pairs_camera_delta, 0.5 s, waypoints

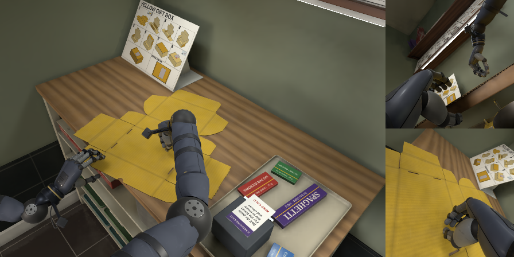R -90 63 1047, -4 73 68, -40 -63 66, 6, tips 16 38 122, 21 58 124, 4 61 125, -12 62 122, -28 64 109. L -312 127 1000, 60 -16 78, -27 88 39, 63, tips 15 -8 125, 21 -86 126, 4 -86 125, -12 -87 122, -28 -89 109. Base. Camera 1653, 3 -75 -66

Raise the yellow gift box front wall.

R: position x=-2 y=+6 z=+12 rotation rx=+0.1 ry=+0.0 rz=+0.0 grip=+6 thumb thumb_x=-1 thumb_y=-4 thumb_z=+2 index index_x=+0 index_y=+3 index_z=+2 middle middle_x=+0 middle_y=+0 middle_z=+1 ring ring_x=+0 ring_y=+0 ring_z=+0 little little_x=+0 little_y=+0 little_z=+0 | L: position x=+11 y=-14 z=+13 rotation rx=-0.1 ry=+0.0 rz=+0.0 thumb thumb_x=+0 thumb_y=+0 thumb_z=+0 index index_x=+0 index_y=+0 index_z=+0 middle middle_x=+0 middle_y=+0 middle_z=+0 ring ring_x=+0 ring_y=+0 ring_z=+0
